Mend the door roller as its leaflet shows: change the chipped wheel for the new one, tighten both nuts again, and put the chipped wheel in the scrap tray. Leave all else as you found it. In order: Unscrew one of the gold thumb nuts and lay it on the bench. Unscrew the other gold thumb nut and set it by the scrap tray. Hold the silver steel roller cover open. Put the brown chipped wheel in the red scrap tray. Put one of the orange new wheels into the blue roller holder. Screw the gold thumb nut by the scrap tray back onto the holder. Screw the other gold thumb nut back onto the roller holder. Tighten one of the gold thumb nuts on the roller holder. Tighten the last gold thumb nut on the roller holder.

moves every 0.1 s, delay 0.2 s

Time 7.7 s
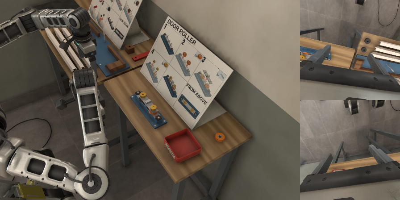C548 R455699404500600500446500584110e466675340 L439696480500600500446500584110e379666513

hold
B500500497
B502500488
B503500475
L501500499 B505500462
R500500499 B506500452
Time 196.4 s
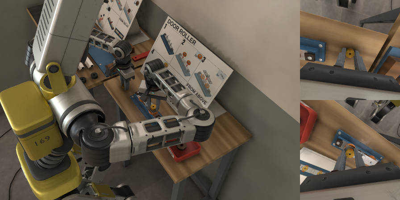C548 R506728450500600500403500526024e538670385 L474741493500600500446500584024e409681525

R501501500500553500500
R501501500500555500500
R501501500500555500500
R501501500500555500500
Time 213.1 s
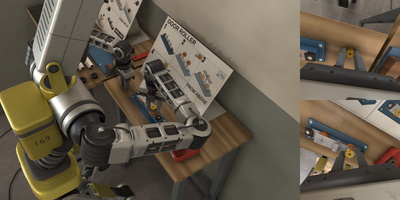C548 R506728449500600500599500486033e536678384 L474741493500600500446500584024e409681525

R500500500500449500500
R500500499500459500500
R500500500500472500500
R500500500500486500500
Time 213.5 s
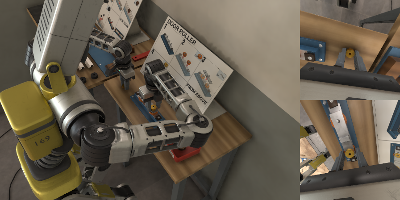C548 R506728449500600500585500553033e537676384 L474741493500600500446500584024e409681525

hold
hold
R500500500500500500497
hold
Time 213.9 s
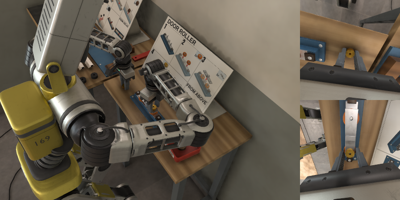C548 R506728449500600500568500573033e537675384 L474741493500600500446500584024e409681525

R500500500500500500497
hold
R500500500500501500497
hold
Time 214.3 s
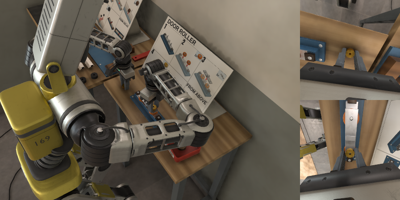C548 R506728449500600500568500573027e537675384 L474741493500600500446500584024e409681525

R500500500500500500497
hold
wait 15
R500500500500502500500
R500500500500508500500
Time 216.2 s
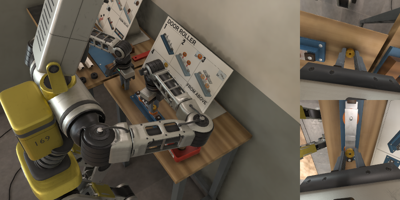C548 R506728449500600500568500573025e537675384 L474741493500600500446500584024e409681525

R500500500500514500500
R500500500500515500500
R500500500500515500500
R500500500500515500500
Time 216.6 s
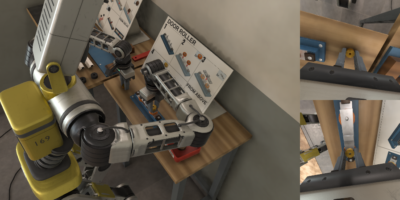C548 R506728449500600500578500563025e537676384 L474741493500600500446500584024e409681525

R500500501500515500500
R500500501500516500500
R500500500500516500500
R500500500500515500500
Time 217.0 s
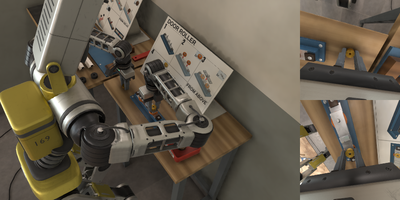C548 R506728449500600500590500543025e537676384 L474741493500600500446500584024e409681525

R500500500500515500500
R500500500500515500500
R500500500500515500500
R500500501500515500500
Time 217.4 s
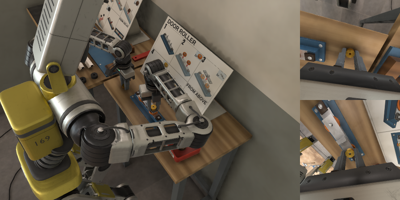C548 R506728449500600500598500521025e537677384 L474741493500600500446500584024e409681525

R500500501500515500500
R500500501501515500500
R500500500501515500500
R500500500500515500500
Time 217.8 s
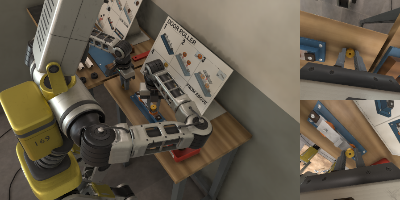C548 R506728449500600500600500495025e536678384 L474741493500600500446500584024e409681525

R500500500500513500500
R500500500500507500500
hold
hold
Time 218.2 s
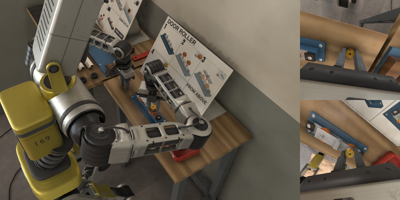C548 R506728449500600500597500478025e536679384 L474741493500600500446500584024e409681525

R500500500500505500500
R500500500500518500500
R500500500500529500500
R500500500500533500500
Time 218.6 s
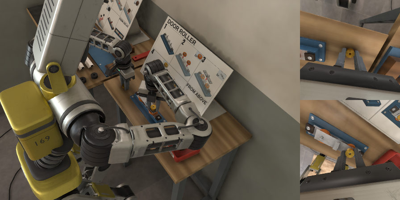C548 R506728449500600500596500471025e536679384 L474741493500600500446500584024e409681525

R500500500500534500500
R500500500500534500500
R500500500500534500500
R500500500500534500500
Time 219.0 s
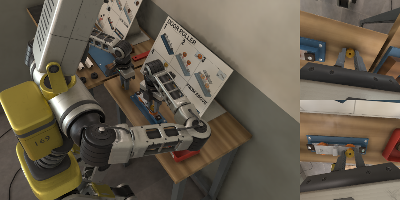C548 R506728449500600500565500424025e536682384 L474741493500600500446500584024e409681525

R500500500500534500500
R500500500500533500500
R500500500500533500500
R500500500500534500500
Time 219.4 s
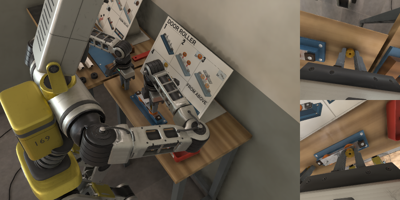C548 R506728449500600500520500402025e535684384 L474741493500600500446500584024e409681525

R500500500500534500500
R500500500500533500500
R500500500500533500500
R500500500500529500500
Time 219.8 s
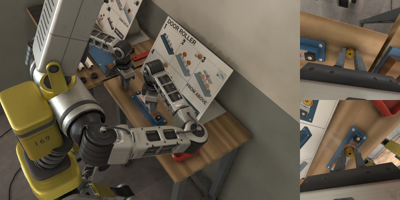C548 R506728450500600500475500403025e534686384 L474741493500600500446500584024e409681525

R500500500500516500500
hold
hold
R500500500500500500514
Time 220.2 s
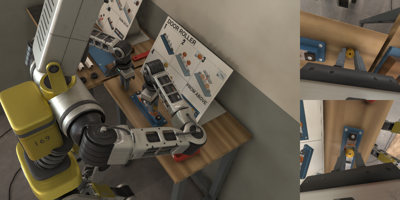C548 R506729450500600500445500416025e533688384 L474741493500600500446500584024e409681525

hold
hold
hold
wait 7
R500500500500495500500
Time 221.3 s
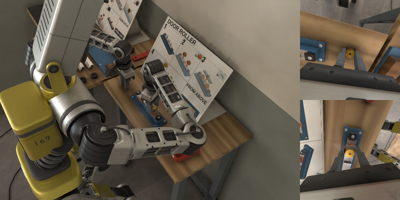C548 R506729450500600500445500416039e533688384 L474741493500600500446500584024e409681525

R500500500500483500500
R501500500500474500500
R500500500500470500500
R500500499500469500500
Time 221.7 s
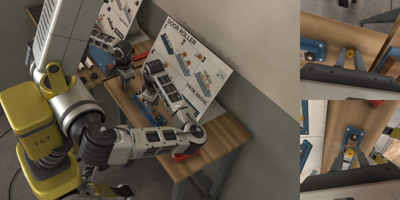C548 R506728450500600500465500406039e534687384 L474741493500600500446500584024e409681525

R500500500500469500500
R500500500500470500500
R500500500500470500500
R500500500500470500500
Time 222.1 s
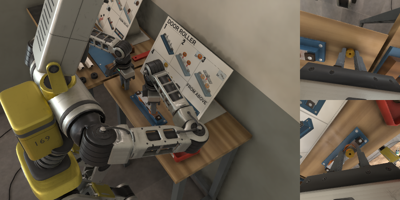C548 R506729450500600500506500400039e535685384 L474741493500600500446500584024e409681525

R500500500500470500500
R500500500500469500500
R500500500500469500500
R500500500500470500500
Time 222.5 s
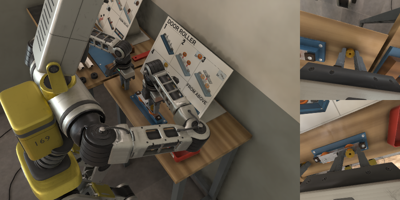C548 R506729449500600500549500413039e535683384 L474741493500600500446500584024e409681525

R500500500500470500500
R500500500500469500500
R500500500500469500500
R501500500500470500500
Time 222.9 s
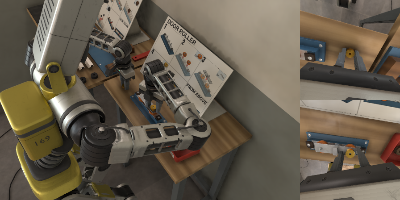C548 R506729449500600500586500450039e536680384 L474741493500600500446500584024e409681525

R501500500500470500500
R500500499500470501500
R500500499500470501500
R500500500500469500500
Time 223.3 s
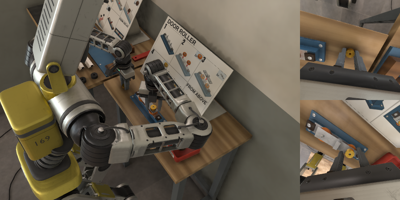C548 R506729449500600500600500493039e537678384 L474741493500600500446500584024e409681525

R500500501500469500500
R499500501500470500500
R499500500500470500500
R500500500500469500500
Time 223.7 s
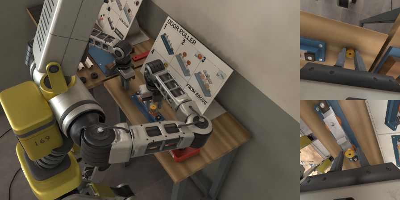C548 R506729449500600500594500534039e537677384 L474741493500600500446500584024e409681525

R500500500500469500500
R500500500500470500500
R500500500500475500500
R500500500500486500500
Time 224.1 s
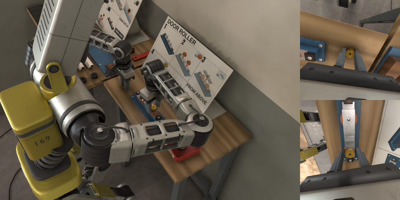C548 R506729449500600500565500576039e537675385 L474741493500600500446500584024e409681525

hold
hold
hold
hold
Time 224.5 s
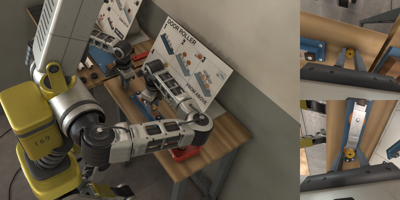C548 R506729449500600500555500584039e537675385 L474741493500600500446500584024e409681525

R501500500
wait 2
R500500500500500500497
hold
R500500500500500500497
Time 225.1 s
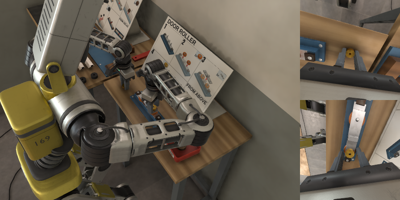C548 R506729449500600500555500584036e537675384 L474741493500600500446500584024e409681525

hold
R500500500500500500497
hold
R500500500500500500497
